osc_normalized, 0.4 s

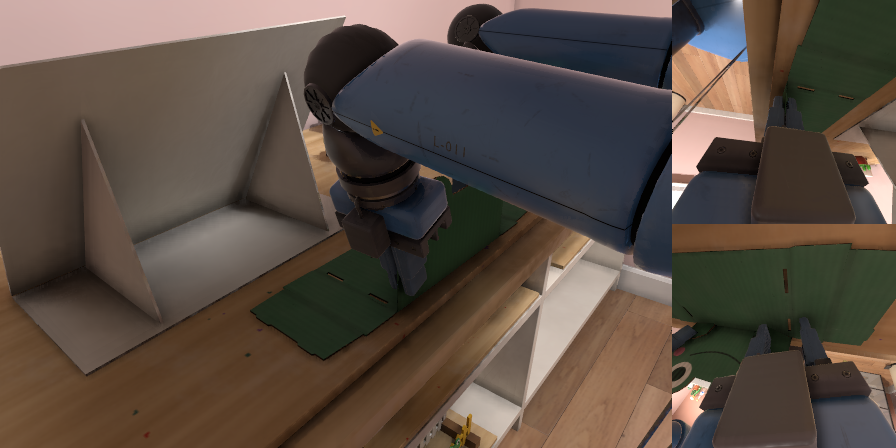R 348 -221 40, -11 36 -93, -27 -91 -32, 44. L 385 -31 49, -11 -32 -94, 94 -33 0, 6. Base. Camera 277 388 333, 36 -81 -46, -92 -38 -4

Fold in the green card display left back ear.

[-0.039, 0.035, -0.003, -0.007, 0.054, -0.088, 0.07, 0.000, 0.000, 0.000, 0.000, 0.000, 0.000, 0.99, 0.000, 0.000, 0.000]
